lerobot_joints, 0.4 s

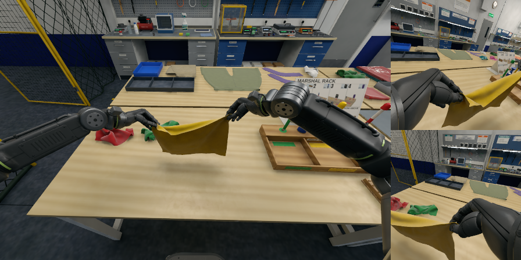R joints 64 55 -56 116 66 -61 70, 537 -124 299, 0 58 -82, 100 -1 0, 0, tips 13 37 104, 18 46 105, 3 45 104, -11 40 102, -23 42 92. L joints 67 64 -73 106 100 -31 41, 541 153 257, -9 -78 -62, -99 11 1, 0, tips 13 -36 105, 18 -44 106, 2 -41 107, -11 -39 102, -23 -39 92. Torso joints 764. Base. Head 0 45. Camera 136 0 636, 70 0 -71, 0 -100 0
{"right_j1.pos": 64.3, "right_j2.pos": 54.9, "right_j3.pos": -55.6, "right_j4.pos": 116.0, "right_j5.pos": 66.0, "right_j6.pos": -61.0, "right_j7.pos": 70.2, "right_grip.pos": 0, "right_thumb_x.pos": 12.5, "right_thumb_y.pos": 36.9, "right_thumb_z.pos": 103.7, "right_index_x.pos": 17.8, "right_index_y.pos": 45.8, "right_index_z.pos": 105.2, "right_middle_x.pos": 3.3, "right_middle_y.pos": 44.7, "right_middle_z.pos": 104.1, "right_ring_x.pos": -10.6, "right_ring_y.pos": 39.9, "right_ring_z.pos": 102.3, "right_little_x.pos": -23.2, "right_little_y.pos": 41.6, "right_little_z.pos": 92.0, "left_j1.pos": 67.0, "left_j2.pos": 64.4, "left_j3.pos": -73.0, "left_j4.pos": 106.4, "left_j5.pos": 99.9, "left_j6.pos": -31.2, "left_j7.pos": 40.8, "left_grip.pos": 0, "left_thumb_x.pos": 12.5, "left_thumb_y.pos": -35.9, "left_thumb_z.pos": 105.4, "left_index_x.pos": 18.2, "left_index_y.pos": -43.8, "left_index_z.pos": 106.0, "left_middle_x.pos": 2.2, "left_middle_y.pos": -40.7, "left_middle_z.pos": 106.5, "left_ring_x.pos": -10.7, "left_ring_y.pos": -38.5, "left_ring_z.pos": 101.9, "left_little_x.pos": -23.5, "left_little_y.pos": -39.5, "left_little_z.pos": 92.1, "t1.pos": 763.6, "forward.pos": 0.0, "left.pos": 0.0, "turn_left.pos": 0.0, "pan.pos": 0.0, "tilt.pos": 45.0}

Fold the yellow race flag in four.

{"right_j1.pos": 65.1, "right_j2.pos": 54.3, "right_j3.pos": -55.3, "right_j4.pos": 114.7, "right_j5.pos": 66.6, "right_j6.pos": -61.4, "right_j7.pos": 69.4, "right_grip.pos": 0, "right_thumb_x.pos": 13.9, "right_thumb_y.pos": 45.9, "right_thumb_z.pos": 100.4, "right_index_x.pos": 17.3, "right_index_y.pos": 39.2, "right_index_z.pos": 102.9, "right_middle_x.pos": 3.6, "right_middle_y.pos": 43.6, "right_middle_z.pos": 103.8, "right_ring_x.pos": -10.6, "right_ring_y.pos": 40.3, "right_ring_z.pos": 102.3, "right_little_x.pos": -23.1, "right_little_y.pos": 42.1, "right_little_z.pos": 92.0, "left_j1.pos": 67.4, "left_j2.pos": 63.7, "left_j3.pos": -72.8, "left_j4.pos": 105.4, "left_j5.pos": 99.4, "left_j6.pos": -31.1, "left_j7.pos": 41.7, "left_grip.pos": 0, "left_thumb_x.pos": 13.7, "left_thumb_y.pos": -51.4, "left_thumb_z.pos": 99.9, "left_index_x.pos": 17.0, "left_index_y.pos": -35.1, "left_index_z.pos": 102.8, "left_middle_x.pos": 3.5, "left_middle_y.pos": -35.4, "left_middle_z.pos": 104.0, "left_ring_x.pos": -10.6, "left_ring_y.pos": -38.3, "left_ring_z.pos": 101.8, "left_little_x.pos": -23.5, "left_little_y.pos": -39.6, "left_little_z.pos": 92.1, "t1.pos": 763.6, "forward.pos": 0.0, "left.pos": 0.1, "turn_left.pos": 0.0, "pan.pos": 0.0, "tilt.pos": 45.0}
